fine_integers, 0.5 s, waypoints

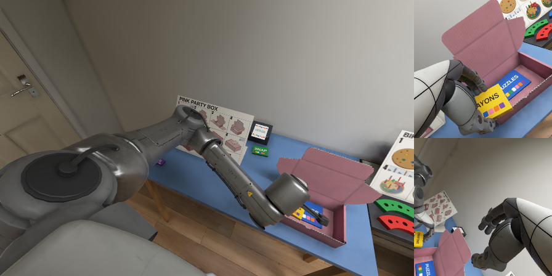R 486 -354 1329, 27 39 -88, 50 72 47, 48, tips 13 19 134, 25 83 135, 7 83 135, -11 84 131. L 495 -52 996, 0 -12 -99, -100 6 0, 52, tips 13 -14 134, 25 -83 136, 7 -83 135, -11 -83 131. Base. Head 34 46. Camera 121 40 1584, 57 40 -72, 57 -82 0
48648,-35444,132874,8695,27776,6971,4786,1339,1893,13394,2480,8300,13539,677,8297,13531,-1088,8425,13103,49547,-5162,99639,20963,-22175,1330,5248,1265,-1432,13379,2520,-8278,13557,688,-8322,13506,-1075,-8321,13148,0,0,0,6019,8005

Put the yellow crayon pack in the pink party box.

48669,-35373,132890,8646,27825,6934,4809,1370,1899,13414,2484,8328,13537,679,8291,13534,-1092,8443,13101,49560,-5112,99641,20931,-22337,1356,3753,1163,-3323,13084,2378,-7397,13418,665,-7765,13397,-1031,-7948,13039,3814,-9456,1348,6016,8004
